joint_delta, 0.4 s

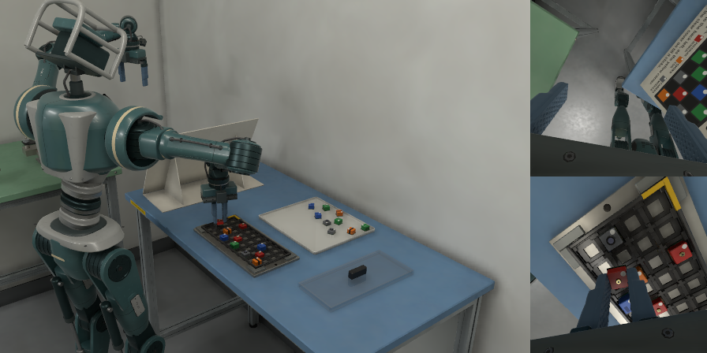R joints 92 80 -121 134 -110 69 7, 287 -307 62, 0 1 -100, 77 -64 0, 20. L joints 121 43 -95 82 -69 109 -138, 479 251 408, 0 0 -100, 0 -100 0, 110. Torso joints 494. Base. Camera -972 -1333 910, 76 51 -40, 56 -83 0

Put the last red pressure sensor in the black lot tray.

R469491489520459483341496 L500500500499500500500500 B500500500
